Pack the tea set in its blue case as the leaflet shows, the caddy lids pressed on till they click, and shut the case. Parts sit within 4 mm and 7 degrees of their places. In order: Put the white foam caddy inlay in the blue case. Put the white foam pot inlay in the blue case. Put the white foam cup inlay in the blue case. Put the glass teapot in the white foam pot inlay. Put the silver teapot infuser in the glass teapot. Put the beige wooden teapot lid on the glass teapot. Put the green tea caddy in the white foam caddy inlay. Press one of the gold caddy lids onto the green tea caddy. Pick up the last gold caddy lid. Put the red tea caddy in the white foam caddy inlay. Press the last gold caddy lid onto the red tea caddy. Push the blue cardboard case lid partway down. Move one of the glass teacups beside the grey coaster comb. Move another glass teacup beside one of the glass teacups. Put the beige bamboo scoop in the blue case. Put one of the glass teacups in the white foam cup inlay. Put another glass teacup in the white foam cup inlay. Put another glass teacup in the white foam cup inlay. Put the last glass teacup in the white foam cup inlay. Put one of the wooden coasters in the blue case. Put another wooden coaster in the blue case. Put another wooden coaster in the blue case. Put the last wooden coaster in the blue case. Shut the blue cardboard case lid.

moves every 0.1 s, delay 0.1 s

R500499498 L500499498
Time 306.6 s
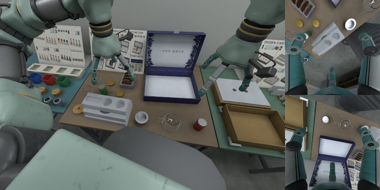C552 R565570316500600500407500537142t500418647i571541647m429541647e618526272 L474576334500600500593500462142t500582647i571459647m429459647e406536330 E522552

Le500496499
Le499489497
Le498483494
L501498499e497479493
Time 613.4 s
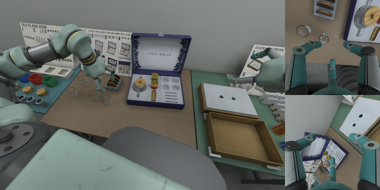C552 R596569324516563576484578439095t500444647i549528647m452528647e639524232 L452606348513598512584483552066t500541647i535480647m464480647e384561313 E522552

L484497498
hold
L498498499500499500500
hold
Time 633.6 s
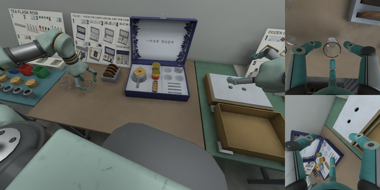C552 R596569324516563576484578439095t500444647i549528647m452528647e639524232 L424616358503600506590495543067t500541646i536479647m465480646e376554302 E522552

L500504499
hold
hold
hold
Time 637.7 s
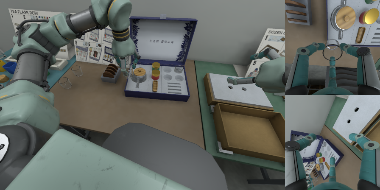C552 R596569323516563576484578439095t500444647i549528647m452528647e639524232 L487587354503600505590495543045t500531646i526484646m474485646e419548338 E522552

L556499503500500499500i490509496m509506497
L556499506
L555498510
L554498513
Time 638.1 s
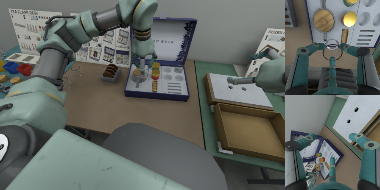C552 R596569323516563576484578439095t500444647i549528647m452528647e638524232 L506587355503600505590495543045t500531646i527485646m474485646e437547344 E522552

L554498515
L553498516
L551499520
L545502527
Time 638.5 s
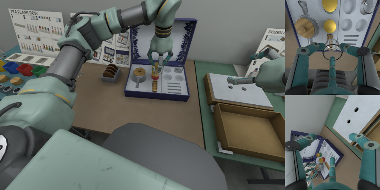C552 R596569323516563576484578439095t500444647i549528647m452528647e638524232 L524587360503600505590495543045t500531646i527485646m474485646e455545345 E522552

L537505536
L526508544
L516512548
L510517549
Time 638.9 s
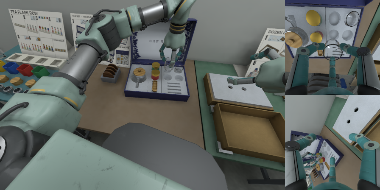C552 R596569323516563576484578439095t500444647i549528647m452528647e638524232 L538589371503600504590496543045t500531646i527485646m474485646e472543343 E522552

L506523542
L503530532
L501532520
L499529512
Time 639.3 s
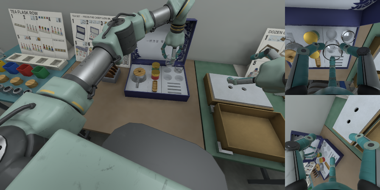C552 R596569323516563576484578439095t500444647i549528647m452528647e638524232 L542596386503600504590495543045t500531646i527485646m474485646e485545339 E522552

L498520506
L498511502
hold
hold
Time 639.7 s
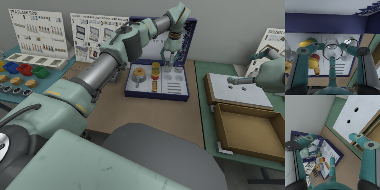C552 R596569323516563576484578439095t500444647i549528647m452528647e638524232 L542604389503600505590495543045t500531646i527485646m474485646e489550338 E522552

hold
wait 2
L497499498
L495499498
L495499497
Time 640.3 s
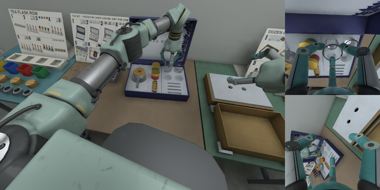C552 R596569323516563576484578439095t500444647i549528647m452528647e638524232 L542605389503600505590495543045t500531646i527485646m474485646e489550338 E522552

hold
Lm508507497
hold
hold
